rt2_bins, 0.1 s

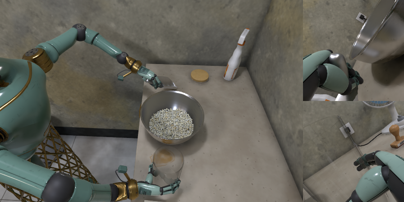R 560 -101 65, 58 79 -20, 81 -59 1, 81, tips 13 -17 99, 18 89 103, 3 88 106. L 510 296 109, 48 -1 -88, -78 46 -43, 0, tips 12 -41 101, 17 -37 103, 6 -42 103. Camera 522 -409 771, -3 68 -73, 100 5 0

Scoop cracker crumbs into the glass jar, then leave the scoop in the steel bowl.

0 128 128 128 128 128 128 6 128 128 128 128 128 128 128 128 128 127 127 132 131 124 124 255 128 128 128 128 128 128 128 128 128
